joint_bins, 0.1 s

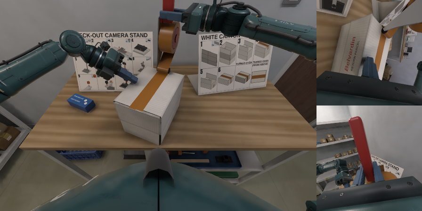R joints 96 39 -92 83 0 23 93, 613 -22 1239, 39 92 0, 92 -39 3, 22. L joints 71 46 -66 93 112 -64 24, 510 92 1054, 6 -76 -65, -27 -64 72, 0. Torso joints 430. Base. Head 0 48. Camera 107 0 1356, 67 0 -74, 0 -100 0

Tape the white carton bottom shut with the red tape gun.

129 131 128 138 125 120 124 0 128 128 128 128 128 128 128 0 128 128 128 128 128 128
